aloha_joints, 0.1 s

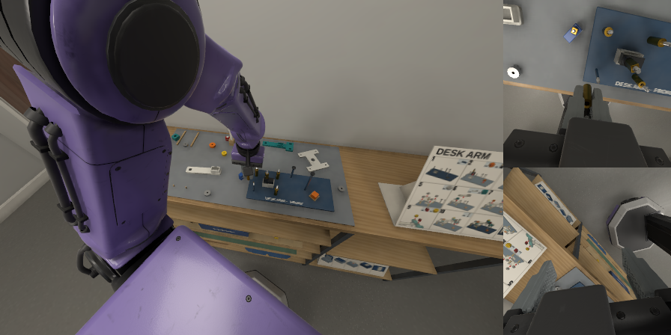R joints 161 72 45 116 69 131 -93, 391 -336 301, 0 0 -100, -99 10 0, 94. L joints 165 -12 -4 128 32 -45 19, 398 246 136, 0 1 -100, 41 -91 -1, 13. Torso joints 705. Base. Head 34 52. Camera 113 41 615, 52 35 -78, 56 -83 0
[2.877, -0.214, -0.068, 2.235, 0.554, -0.792, 0.339, 0.14, 2.815, 1.265, 0.784, 2.026, 1.199, 2.293, -1.622, 1.00, 0.705, 0.000, 0.000, 0.000, 0.589, 0.901]

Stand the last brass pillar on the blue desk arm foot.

[2.832, -0.198, -0.022, 2.201, 0.523, -0.760, 0.393, 0.00, 2.814, 1.264, 0.786, 2.026, 1.202, 2.292, -1.620, 1.00, 0.705, 0.000, 0.000, 0.000, 0.589, 0.901]
